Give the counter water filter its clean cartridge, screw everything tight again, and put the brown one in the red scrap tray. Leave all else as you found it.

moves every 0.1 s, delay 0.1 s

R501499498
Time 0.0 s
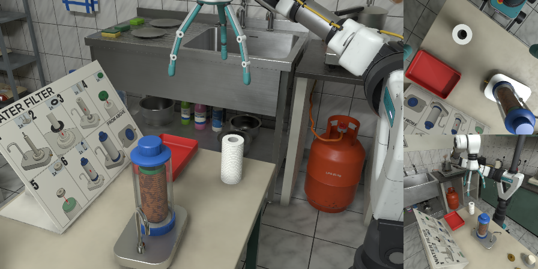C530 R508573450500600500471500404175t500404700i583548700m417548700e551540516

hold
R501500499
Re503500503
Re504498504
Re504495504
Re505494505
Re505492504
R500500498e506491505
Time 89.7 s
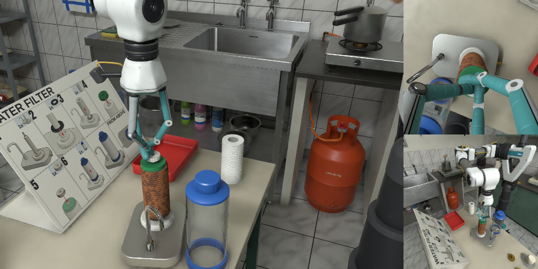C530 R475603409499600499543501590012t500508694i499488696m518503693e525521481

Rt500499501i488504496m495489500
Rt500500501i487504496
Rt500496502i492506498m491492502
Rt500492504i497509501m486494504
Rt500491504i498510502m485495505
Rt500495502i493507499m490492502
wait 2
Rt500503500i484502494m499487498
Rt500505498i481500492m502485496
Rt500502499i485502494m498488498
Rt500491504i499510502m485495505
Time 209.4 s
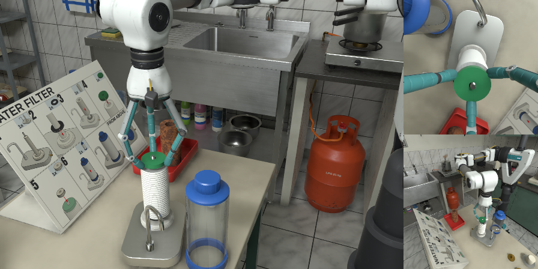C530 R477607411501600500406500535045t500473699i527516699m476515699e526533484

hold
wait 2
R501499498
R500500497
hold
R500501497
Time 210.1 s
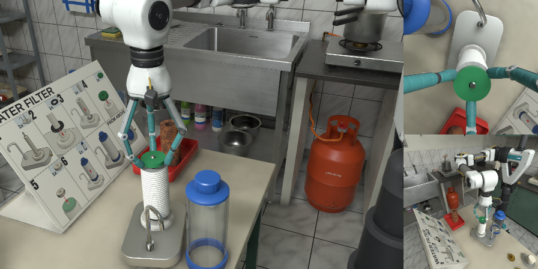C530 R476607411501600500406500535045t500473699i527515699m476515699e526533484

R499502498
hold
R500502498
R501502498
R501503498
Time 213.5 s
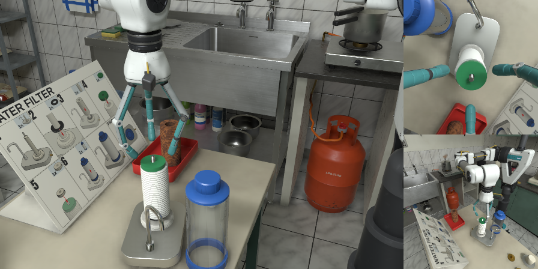C530 R476600410500600500406500535068t500460699i535521699m465520699e526529484

hold
R503499500
R511498506500498500500i499499500m501500500
R520497513500495500500t500505500i494496500m507497500
R527497519500493500500t500502500i499499500m502499500
R531498522500492500500t500502500i498499500m502499500
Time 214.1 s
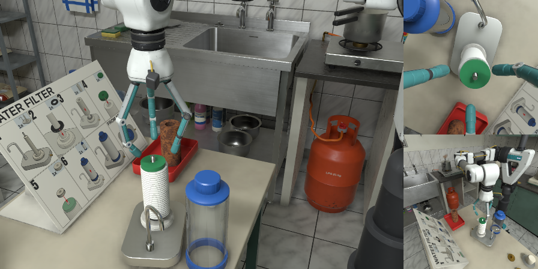C530 R478599412501600500406500533065t500460699i534520699m467519699e527529486

R532498522500492500500m499501500
R533499520500492499500t500502500i498499500m502499500
R533507518501492499500t500504500i496498500m504498500
R532516516501492499500t500504500
R530524516501492499500t500504500i496498500m503498500
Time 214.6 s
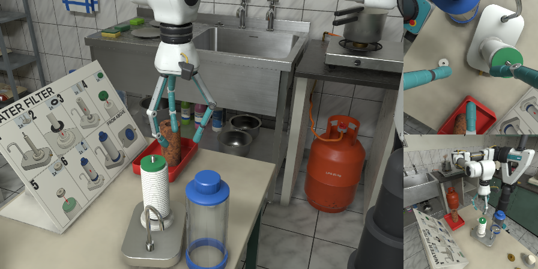C530 R490599420500600500403500523058t500464699i531518699m470518699e533529498

R528527517500491499500t500504499i495497499m505497499
R527528518500491499500t500501500i499499500m501499500
R526530518500491500500t500502500i497498500m503498500
R523538515500489500500t500506500i492495499m508495499
R518548511500488500500t500500501i500500501m500500501
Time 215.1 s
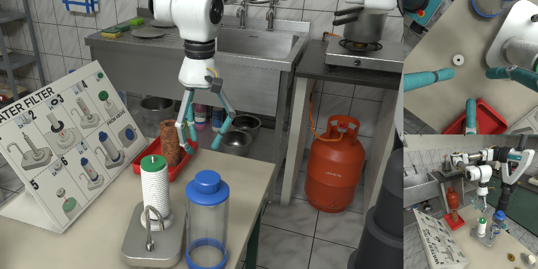C530 R501609427501600501401501511048t500468699i526515699m474515699e540534506

R513555507500486500500t500504499i495497499m504498499
R510559503500485500500t500498501i504503501m495503501
R509559502500485500500
R509556501500486500500t500498501
R507546501500488500500
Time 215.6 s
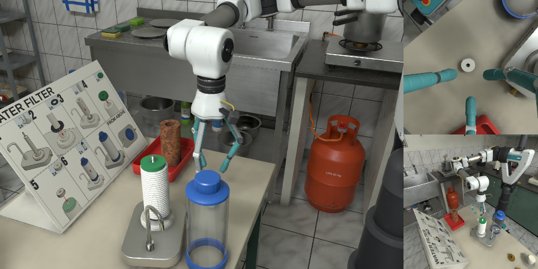C530 R506628431501600501400501495041t500472699i523513699m477513699e544545509

R504535501500492500500i501500500
R502526500500495500500
R501521498500496501500
R501515498
hold
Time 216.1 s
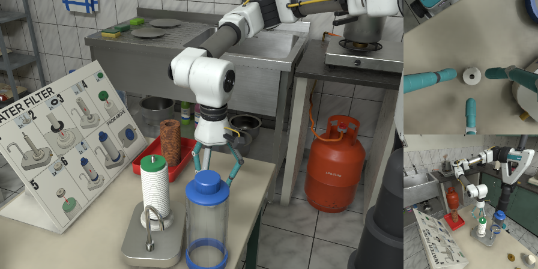C530 R508645431501600501402501482046t500471700i526515699m475515699e545551509

hold
hold
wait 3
R501500499t500501500i499500500m501500500
R501503499
R501505499
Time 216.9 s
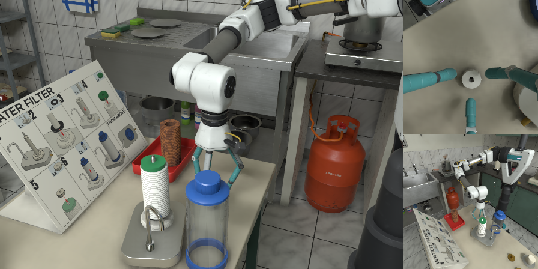C530 R508647431500600500402500480046t500471700i526515699m475515699e545553508

R500507499
R500507499
R501507499i500499500m500499500
R501507499i499499500
R501506499
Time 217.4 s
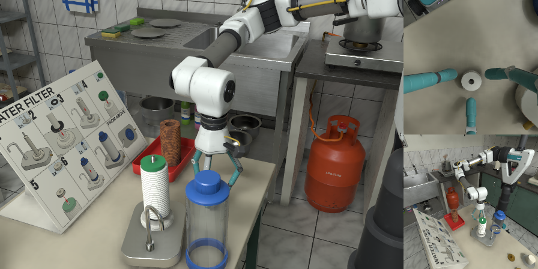C530 R507650431500600501402500481045t500471700i525515699m475515699e545554508

R500506499
R500506499
hold
R500502499
hold
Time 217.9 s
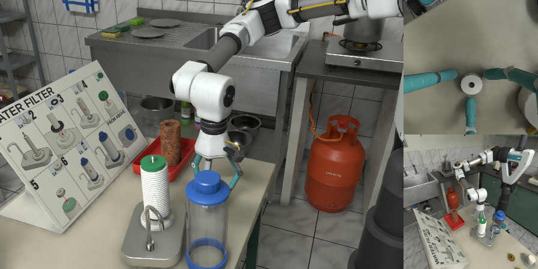C530 R507652431500600500402500481044t500471700i524514699m475514699e546555507

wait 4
R501500499
R500501499t500503500i498499500m502499500
Rt500506500i496498500m504498500
Ri496498500m504498500
Rt500506500i496498500m504498500
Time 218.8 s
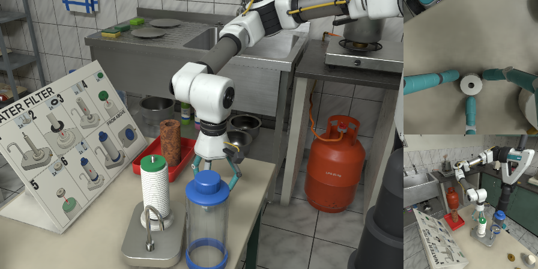C530 R507653431500600500402500481037t500476700i522513699m478513699e546555507

Rt500506500i496498500m504498500
Rt500506500i496498500m504498500
Rt500506500i496498500m504498500
Rt500501500i501500500m504498500
Rt500504499i496497499m504497499
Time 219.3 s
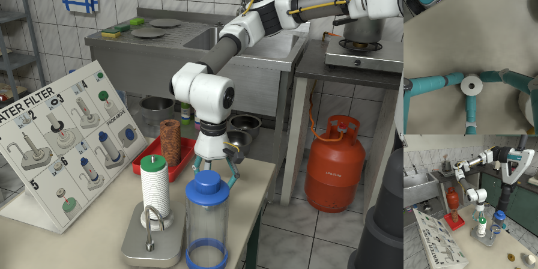C530 R507653431500600500402500481026t500483700i518511700m482511700e545556507

Rt500510496i488492495m512493495
Rt500516494i480488492m517489493
Rt500512496i485491495m513491495
Rt500512496i485491495m513491495
Ri485490495
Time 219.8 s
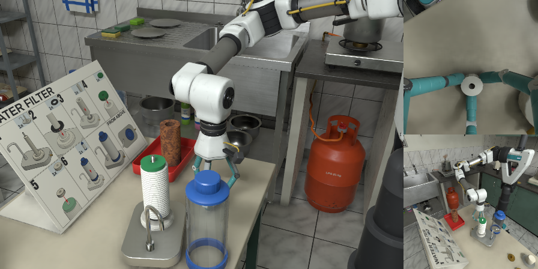C530 R507653431500600500402500481023t500484699i516511699m484510699e545556507

Rm514490495
Rt500513496i485489494
Ri484489494m515490494
hold
Ri484488494m516489494
Rt500514495i483488493
hold
Rt500515495m517489493
Ri482487493m517488493
R501498499m518488493
R501494499t500516495i481487493
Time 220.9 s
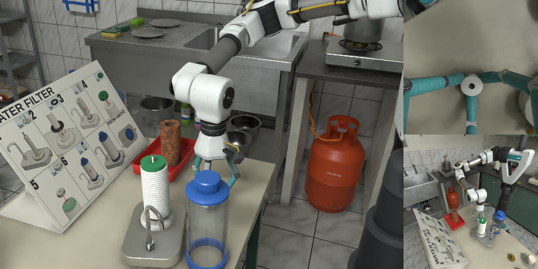C530 R507653431500600500402500481023t500484699i516510699m484510699e545556507

R502490499i481487492m518487492
R502486499m519487492
R501483499
R499472499
R498460498
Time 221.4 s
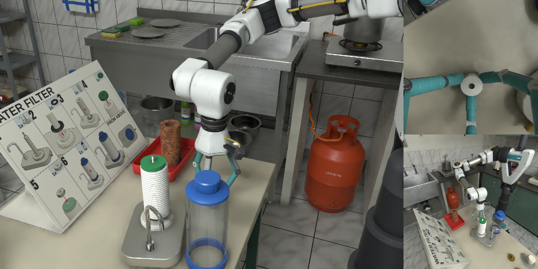C530 R507650431500600501402500480023t500484699i516510699m484510699e546554508

R498450496
R499446495
R500446495501500499500
R499446496
R498445496
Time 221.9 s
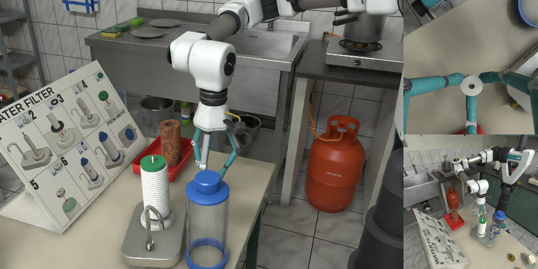C530 R507633431500600500402500481023t500484699i516510699m484510699e544546510

R496446496
R490450492
R483456487i481486492m518487492
R479461482
R477463479e484479481
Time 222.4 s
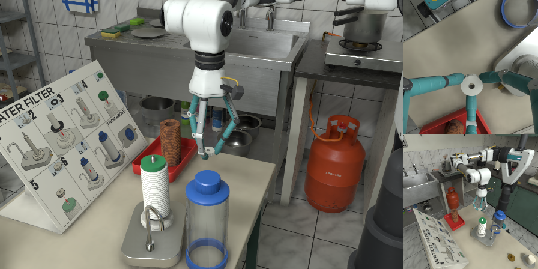C530 R505615429501600501402501481023t500484699i516510699m484510699e541536508

R476464478
R475466478
R474475478
R472484479
R472491479
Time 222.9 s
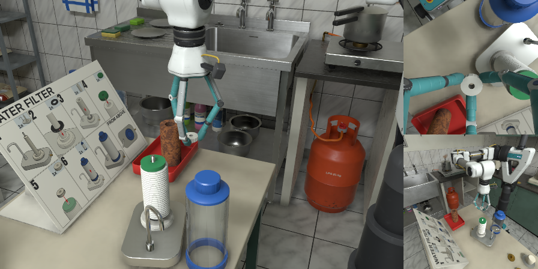C530 R494600421501600501402501481023t500484699i516510699m484510699e534528499

R471495479
R471497479
R473498479
R478500483
R484502488
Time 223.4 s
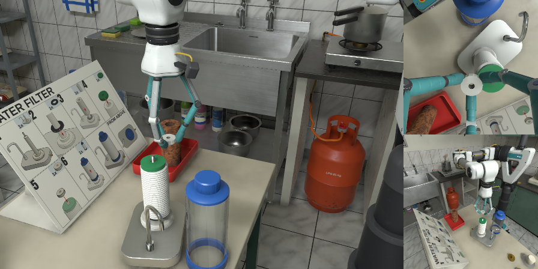C530 R483598414501600501402502481023t500484699i516510699m484510699e528527489

R490504492
R493505494
R494505495500500501500
R494505496i481485492m517486493
hold
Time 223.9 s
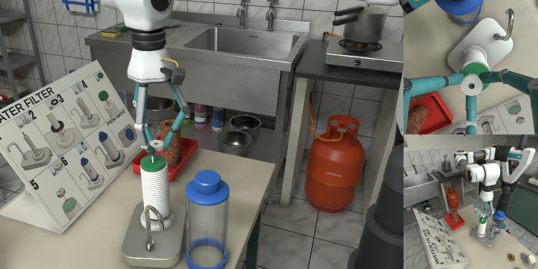C530 R478599411501600501402501480023t500484699i516510699m484510699e526528484

R498501497
hold
hold
hold
hold
